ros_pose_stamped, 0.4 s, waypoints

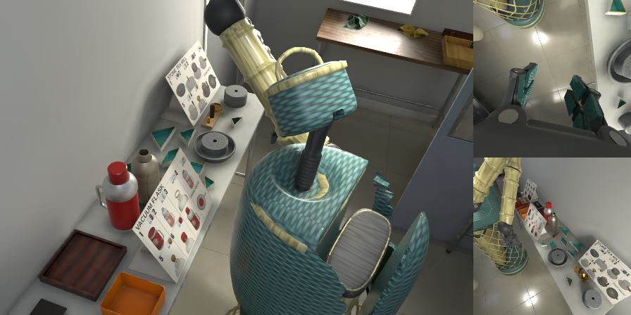R 324 -532 271, 0 -2 -100, 94 -34 1, 62. Base. Camera -134 685 1388, 35 -64 -69, -83 -55 9
pose: {position: {x: 0.3237, y: -0.5318, z: 0.2712}, orientation: {x: 0.820, y: 0.573, z: -0.003, w: 0.009}}
gripper: {position: 0.0625}
base: {forward: 0.0000, left: 0.0000, turn_left: 0.000}

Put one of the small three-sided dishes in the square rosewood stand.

pose: {position: {x: 0.4324, y: -0.6085, z: 0.2142}, orientation: {x: 0.783, y: 0.622, z: -0.001, w: 0.008}}
